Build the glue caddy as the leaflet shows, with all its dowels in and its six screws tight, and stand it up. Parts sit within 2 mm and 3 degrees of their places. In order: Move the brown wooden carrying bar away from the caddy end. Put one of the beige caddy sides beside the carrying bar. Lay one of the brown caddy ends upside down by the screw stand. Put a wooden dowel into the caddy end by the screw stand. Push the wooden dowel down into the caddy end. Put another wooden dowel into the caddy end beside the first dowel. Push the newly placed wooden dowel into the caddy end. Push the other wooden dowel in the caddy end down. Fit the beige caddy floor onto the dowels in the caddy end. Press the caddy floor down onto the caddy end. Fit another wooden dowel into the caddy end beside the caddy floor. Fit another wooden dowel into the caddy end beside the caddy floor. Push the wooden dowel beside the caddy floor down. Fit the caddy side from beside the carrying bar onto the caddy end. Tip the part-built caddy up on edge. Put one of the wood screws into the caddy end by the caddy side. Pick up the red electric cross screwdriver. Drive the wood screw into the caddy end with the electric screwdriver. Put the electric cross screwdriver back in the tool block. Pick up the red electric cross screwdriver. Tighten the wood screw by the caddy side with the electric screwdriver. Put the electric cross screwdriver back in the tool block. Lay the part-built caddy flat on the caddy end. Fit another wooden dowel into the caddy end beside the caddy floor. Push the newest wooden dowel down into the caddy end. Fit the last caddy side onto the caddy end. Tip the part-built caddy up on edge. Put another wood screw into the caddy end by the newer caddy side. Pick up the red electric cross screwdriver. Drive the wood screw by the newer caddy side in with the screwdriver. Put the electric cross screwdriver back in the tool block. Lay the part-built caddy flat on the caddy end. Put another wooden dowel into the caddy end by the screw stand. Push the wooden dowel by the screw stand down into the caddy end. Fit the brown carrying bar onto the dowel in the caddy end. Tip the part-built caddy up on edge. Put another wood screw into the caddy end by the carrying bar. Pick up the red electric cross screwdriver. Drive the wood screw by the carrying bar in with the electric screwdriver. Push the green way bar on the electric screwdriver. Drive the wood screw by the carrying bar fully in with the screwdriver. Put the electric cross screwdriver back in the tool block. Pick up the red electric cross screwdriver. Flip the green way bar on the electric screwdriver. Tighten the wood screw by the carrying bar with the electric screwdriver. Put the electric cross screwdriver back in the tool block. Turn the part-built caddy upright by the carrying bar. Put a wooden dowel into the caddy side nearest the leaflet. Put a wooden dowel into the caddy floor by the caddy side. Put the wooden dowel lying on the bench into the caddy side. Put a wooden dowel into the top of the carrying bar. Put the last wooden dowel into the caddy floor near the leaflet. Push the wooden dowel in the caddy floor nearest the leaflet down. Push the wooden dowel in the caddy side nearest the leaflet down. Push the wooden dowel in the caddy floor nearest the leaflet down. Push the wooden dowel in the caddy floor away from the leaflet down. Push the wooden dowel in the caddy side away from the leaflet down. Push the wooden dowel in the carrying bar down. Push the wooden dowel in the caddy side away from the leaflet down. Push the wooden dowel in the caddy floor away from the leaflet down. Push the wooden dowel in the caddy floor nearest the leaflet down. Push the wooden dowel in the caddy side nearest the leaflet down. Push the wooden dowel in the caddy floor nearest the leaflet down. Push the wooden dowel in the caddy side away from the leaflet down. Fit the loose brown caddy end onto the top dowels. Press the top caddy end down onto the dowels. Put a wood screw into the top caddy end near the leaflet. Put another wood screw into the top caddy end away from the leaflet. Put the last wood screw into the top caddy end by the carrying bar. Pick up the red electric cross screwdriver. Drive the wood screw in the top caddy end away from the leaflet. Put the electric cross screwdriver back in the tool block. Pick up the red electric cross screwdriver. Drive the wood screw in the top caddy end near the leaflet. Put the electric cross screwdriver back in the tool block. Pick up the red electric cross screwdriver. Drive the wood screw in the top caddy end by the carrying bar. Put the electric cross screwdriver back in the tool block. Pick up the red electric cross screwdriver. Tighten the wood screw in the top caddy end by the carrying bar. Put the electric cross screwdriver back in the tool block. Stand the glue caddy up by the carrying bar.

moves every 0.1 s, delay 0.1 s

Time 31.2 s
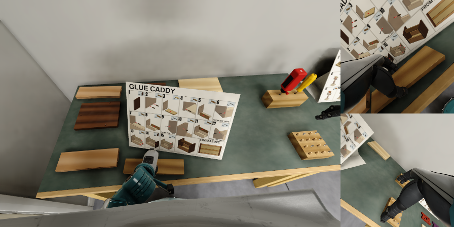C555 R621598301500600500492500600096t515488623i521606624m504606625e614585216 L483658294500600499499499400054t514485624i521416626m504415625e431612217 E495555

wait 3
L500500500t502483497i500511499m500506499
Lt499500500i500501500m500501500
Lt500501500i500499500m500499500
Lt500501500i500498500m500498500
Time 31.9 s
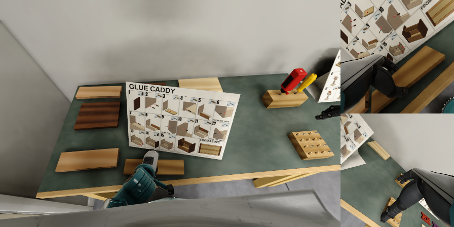C555 R621598301500600500492500600096t515488623i521606624m504606625e614585216 L483659293500600499499499400057t514487625i521415626m504415625e431612217 E495555

Lt500501500i500498500m500497500
Lt500501500i500497500m500497500
Lt500511499i500492500m500492500
Lt501516499i500487500m500488500
Lt501513500i500490500
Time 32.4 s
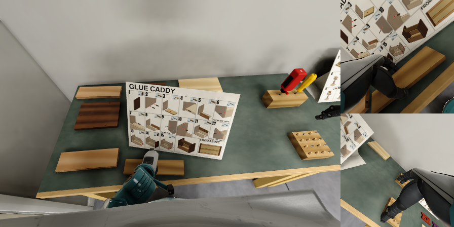C555 R621598301500600500492500600096t515488623i521606624m504606625e614585216 L483659294500600500499500400065t514491624i521410626m504410625e431612217 E495555

Lt501506501i500497500m500496500
Li500502500m500502500
Lt500499500i500503500
hold
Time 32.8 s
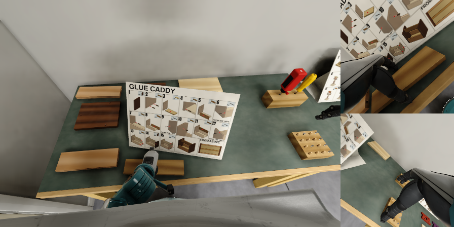C555 R621598301500600500492500600096t515488623i521606624m504606625e614585216 L483659294500600499499499400085t515503625i521403626m504402625e431612217 E495555

hold
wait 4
L498492500t500501500i500499500m500499500
L495483500t500503500i500497500m500498500
L489477501
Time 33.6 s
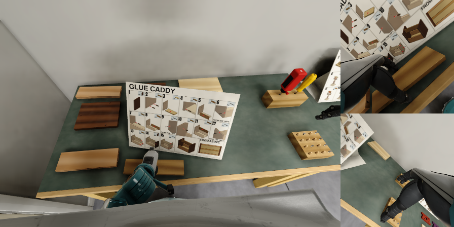C555 R621598301500600500492500600096t515488623i521606624m504606625e614585216 L483657294500600500499500400084t515502624i521404626m504403626e431612217 E495555

L482477503t500502500m500498500
L473484504500499500500
L464493504500498500500t500501500i500499500m500498500
L461498504500498500500
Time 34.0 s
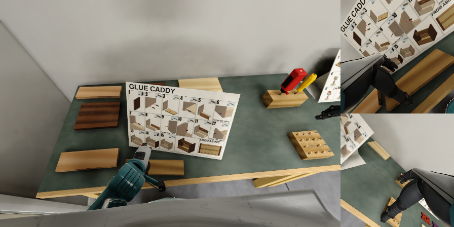C555 R621598301500600500492500600096t515488623i521606624m504606625e614585216 L473648295500600500500500400090t515506624i521401626m504401626e422610216 E495555

L461498506500498500500t500501500i500499500e470491499
L460498507500498501500t500501500m500499500e469489501
L459499507500498501500t500501500i500499500m500499500e469487499
L459499505500498500500t500501500e470486496
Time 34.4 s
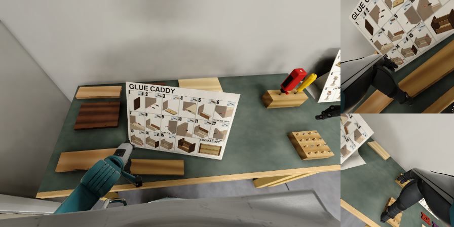C555 R621598301500600500492500600096t515488623i521606624m504606625e614585216 L458648297500600500502500400092t515507624i521399626m504400626e412607216 E495555

L459498503500498500500t500501500i500499500m500498500e470484495
L458498503500498500500e470482495
L458498504500498500500t500501500i500499500e471480496
L458498504500498500500
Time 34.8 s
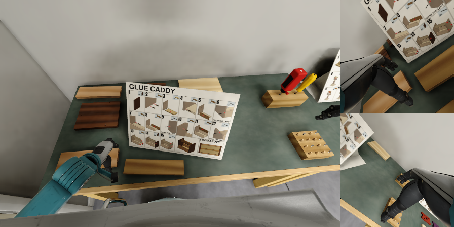C555 R621598301500600500492500600096t515488623i521606624m504606625e614585216 L438647299500600500506500400096t515508624i521398625m504398626e396598214 E495555

L459498503500498500500t500501500m500499500
L461503502500498500500
L464508502500498500500
L471512502
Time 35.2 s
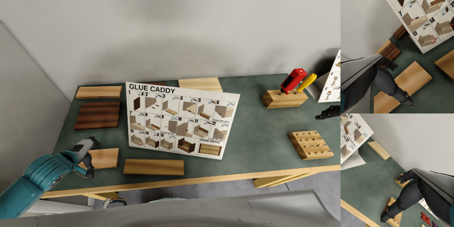C555 R621598301500600500492500600096t515488623i521606624m504606625e614585216 L421647300501600500508500400096t515509624i521398626m504397626e387589212 E495555

L479514503
L486512502
L491508502
L495504501
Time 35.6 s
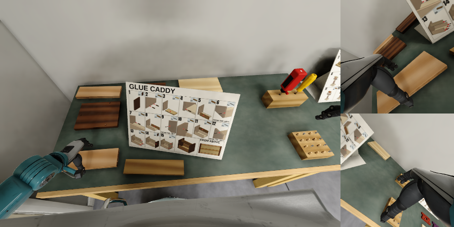C555 R621598301500600500492500600096t515488623i521606624m504606625e614585216 L413652301501600500509500400096t515509624i521398626m504397626e385587212 E495555

hold
hold
hold
L501502500
L500504500t500499501m500501500
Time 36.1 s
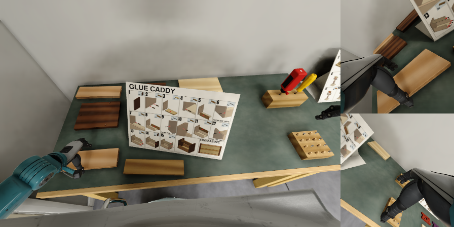C555 R621598301500600500492500600096t515488623i521606624m504606625e614585216 L411653301500600500509500400096t515509624i521398626m504397626e385587212 E495555

L499507500
L499509500i500500499
L499509501t500495502i500501501m500501500
L498508501t500499501i500499500
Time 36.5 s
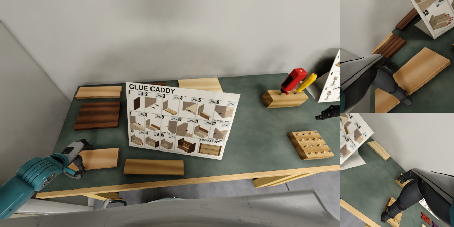C555 R621598301500600500492500600096t515488623i521606624m504606625e614585216 L411657301501600500509500400094t515508624i521400626m504398626e386589212 E495555

L498507501t500497501i500499500
L499506500t500490502i500504501m500504500
L500504500t500498501i500502501m500501500
L500503499t500494501i500505501m500502500
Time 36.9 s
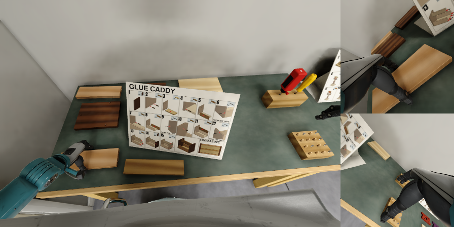C555 R621598301500600500492500600096t515488623i521606624m504606625e614585216 L411659302500600500509500400084t515501626i521403627m504400626e387590213 E495555

Lt500508498i500496499m500498500
hold
Li500495499
Li500498499
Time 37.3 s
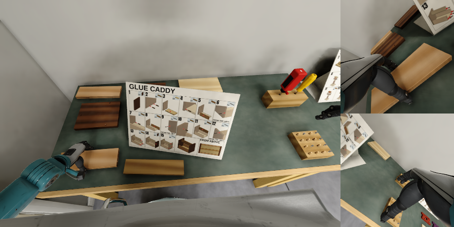C555 R621598301500600500492500600096t515488623i521606624m504606625e614585216 L411660302500600500509500400092t515506625i521400626m504399626e387590212 E495555

Lt500498500m500502500
Lt500495500i500501500m500504500
Lt500495500i500499499m500504500
Lt500496500i500494499m500504500
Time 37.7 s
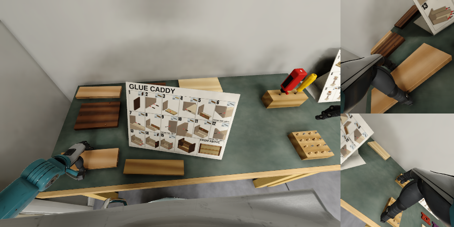C555 R621598301500600500492500600096t515488623i521606624m504606625e614585216 L411660302500600500509500400089t515505625i521402627m504401626e387590212 E495555

Lt500496500m500504500
Lt500496500m500504500
Lt500496500m500505500
Lt500496500m500505500
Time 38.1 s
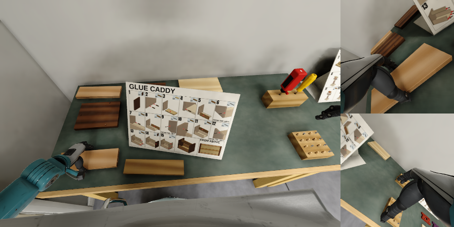C555 R621598301500600500492500600096t515488623i521606624m504606625e614585216 L411660302500600500509500400082t515499624i521397625m504406626e387590212 E495555

Lt500493501i500507502m500502500
Lt501479500i500517503m500506499
Lt502465497i499525503m500511499
Lt502464495i499522501m500515499
Lt502464495i499522501m500516499
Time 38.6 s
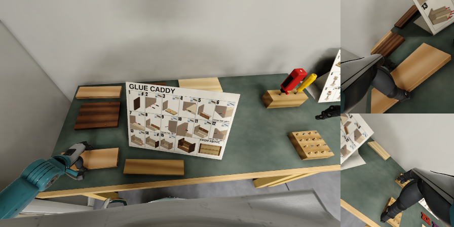C555 R621598301500600500492500600096t515488623i521606624m504606625e614585216 L411660302500600499509499400074t516495625i521406627m504406625e387590212 E495555

Li500522500
hold
Lt501464494
hold
L500498500
L501491499
L503482498
L510477494
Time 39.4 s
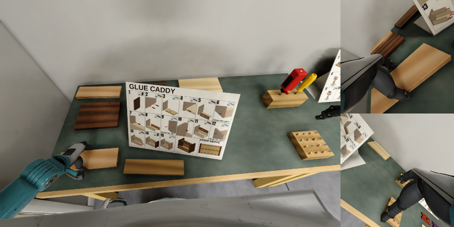C555 R621598301500600500492500600096t515488623i521606624m504606625e614585216 L411658301500600499509499400074t515495625i521407627m504406625e387589212 E495555

L518476491500501501500
L529483488
L536491488500502500500e512511495
L540497488500503500500e517515496
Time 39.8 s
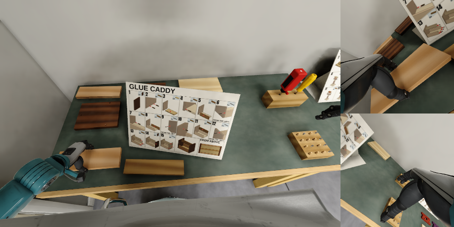C555 R621598301500600500492500600096t515488623i521606624m504606625e614585216 L421649297500600500508500400074t515495625i521407627m504406625e389590209 E495555

L541499489e522517496
L542500490500502500500e525519497
L541500492500502499500
L541500495500502499500
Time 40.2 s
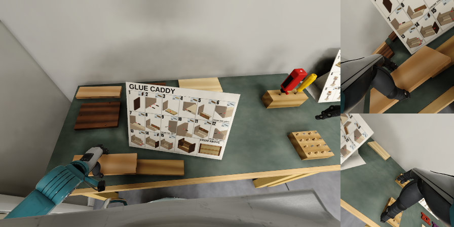C555 R621599301500600500492500600096t515488623i521606624m504606625e614585216 L438649292500600500505500400074t515495625i521407627m504406625e399598207 E495555

L541499498500502500500
L541499500500502500500
L541499502
L542500503500502500500
